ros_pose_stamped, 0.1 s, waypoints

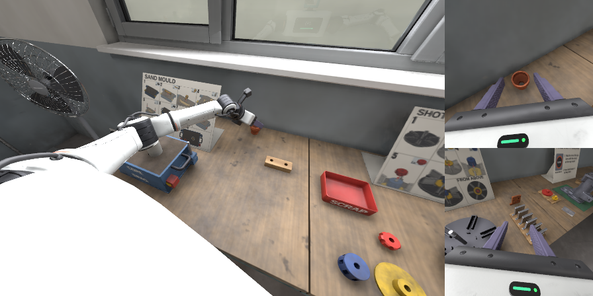R 470 -693 168, 73 -34 -59, -42 -91 0, 60. L 742 275 79, 75 -17 -64, -22 -98 0, 82. Base. Head 35 45. Camera 136 47 518, 58 40 -71, 57 -82 0
right_pose: {position: {x: 0.4703, y: -0.6934, z: 0.1681}, orientation: {x: 0.870, y: -0.193, z: 0.443, w: 0.100}}
right_gripper: {position: 0.0605}
left_pose: {position: {x: 0.7416, y: 0.2747, z: 0.0791}, orientation: {x: 0.901, y: -0.101, z: 0.420, w: 0.046}}
left_gripper: {position: 0.0819}
base: {forward: 0.0000, left: 0.0000, turn_left: 0.000}
head: {pan: 0.609, tilt: 0.785}

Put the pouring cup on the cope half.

right_pose: {position: {x: 0.4709, y: -0.6929, z: 0.1677}, orientation: {x: 0.869, y: -0.189, z: 0.446, w: 0.100}}
left_pose: {position: {x: 0.7569, y: 0.2684, z: 0.0534}, orientation: {x: 0.901, y: -0.101, z: 0.420, w: 0.046}}
base: {forward: 0.0000, left: 0.0000, turn_left: 0.001}
head: {pan: 0.606, tilt: 0.785}
